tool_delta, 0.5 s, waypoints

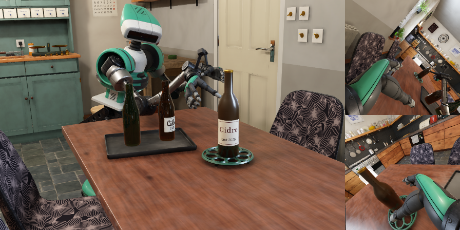R 123 282 1314, 61 48 -63, -71 -1 -70, 96, tips 15 -12 123, 21 106 124, 4 106 125, -13 107 122, -28 104 102. L 204 293 1959, -38 13 -92, -92 3 39, 96, tips 15 12 123, 21 -106 124, 4 -106 125, -13 -107 122, -28 -104 102. Camera 1238, -1 25 97, 100 3 0

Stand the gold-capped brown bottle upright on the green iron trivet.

R503494488500500500500t500500500i500500500m500500500r500499500l500500500 L499500500500501500500
